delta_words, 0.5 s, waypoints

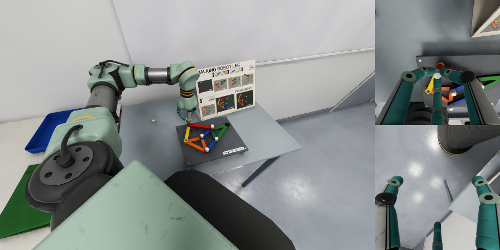R 459 235 23, 0 100 0, -32 0 95, 142, tips 0 -82 147, 71 41 147, -71 41 147. L -3 463 454, -1 100 0, 72 0 69, 11, tips 0 13 146, 12 -7 146, -11 -7 146. Base. Head 37 48. Camera 584, 0 75 66, 100 0 0

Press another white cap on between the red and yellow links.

R left 1 tipaway 0i500500500m500500500 L right 9 down 2 near 5 tipaway 0 close 11t500486493i482510489m517510489 B500500500
